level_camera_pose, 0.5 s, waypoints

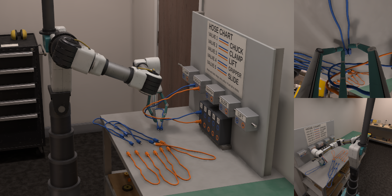R 55 988 2355, 7 97 -25, 74 -22 -64, 14, tips 0 -6 199, 23 13 200, -6 4 200. Base. Camera 1025, 0 34 94, 100 -1 0
R514747839507597475574478436014t500500500i500500500m500500500 B500500500

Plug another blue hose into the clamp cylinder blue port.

R514748836505597476567479428013m501500500
